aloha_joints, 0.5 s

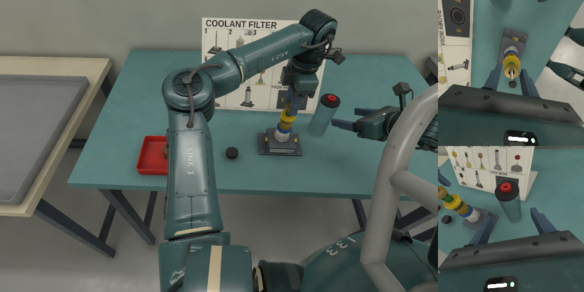R joints 73 56 -75 121 -132 50 42, 533 -129 987, 71 43 -56, 52 -85 1, 80. L joints 105 13 -92 69 -77 96 -29, 527 41 1029, 0 0 -100, -100 -7 0, 40. Torso joints 348. Base. Camera 34 207 1483, 60 4 -80, 6 -100 0
[1.828, 0.226, -1.606, 1.206, -1.346, 1.680, -0.513, 0.36, 1.281, 0.982, -1.301, 2.109, -2.299, 0.871, 0.741, 0.73, 0.348, 0.000, 0.000, 0.000]

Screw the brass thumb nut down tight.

[1.859, 0.223, -1.663, 1.204, -1.298, 1.648, 0.590, 0.36, 1.281, 0.982, -1.301, 2.110, -2.299, 0.871, 0.741, 0.73, 0.348, 0.000, 0.000, 0.000]
